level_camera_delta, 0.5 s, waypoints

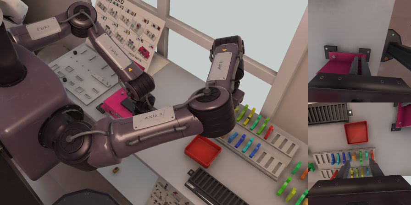R 236 854 662, 0 100 0, -73 0 68, 55. L -41 999 661, -1 100 1, -68 0 -73, 8. Base. Camera 1038, 0 77 63, 100 0 0

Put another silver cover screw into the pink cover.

R500500500 L500509500500500500492 B500500500
